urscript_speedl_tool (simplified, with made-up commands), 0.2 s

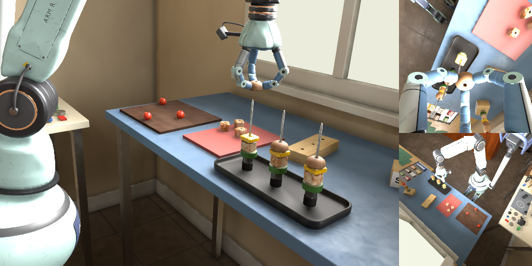R 135 195 831, 0 100 0, 82 0 58, 30, tips 0 -24 132, 20 11 132, -20 10 132. Base. Camera 405, 1 35 94, 100 -3 0

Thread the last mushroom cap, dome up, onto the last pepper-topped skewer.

speedl(in_tool([-0.075, -0.016, 0.008, 0.00, 0.00, 0.00]), a=5)
rq_move(228)
set_thumb([0.000, 0.000, 0.000])
set_index([0.000, 0.000, 0.000])
set_middle([0.000, 0.000, 0.000])
set_base([0.000, 0.000, 0.00])
